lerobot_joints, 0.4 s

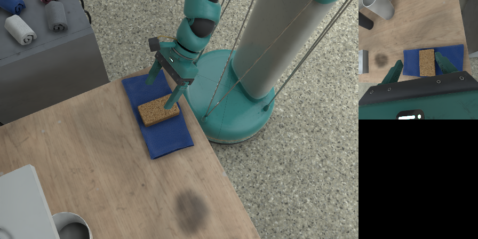R joints -57 8 30 33 42 -38 78, 520 208 146, 59 23 -77, 11 -97 -20, 85. Torso joints 760. Camera 675 536 938, -20 -28 -94, -89 44 6
{"j1.pos": -56.6, "j2.pos": 8.3, "j3.pos": 30.1, "j4.pos": 33.2, "j5.pos": 42.4, "j6.pos": -38.3, "j7.pos": 78.4, "grip.pos": 77, "t1.pos": 759.6}

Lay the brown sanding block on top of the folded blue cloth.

{"done": true}
